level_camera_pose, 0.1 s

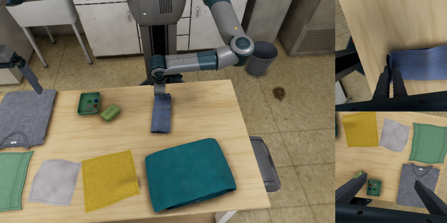R -501 552 479, 0 100 0, -100 0 -7, 128. L -49 883 724, 1 97 22, -5 22 -97, 8. Camera 917, -2 82 58, 100 2 0
R375638370500600500400500493128 L488721431501597522495522403008

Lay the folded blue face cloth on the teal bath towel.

L488718431501599511495511401006
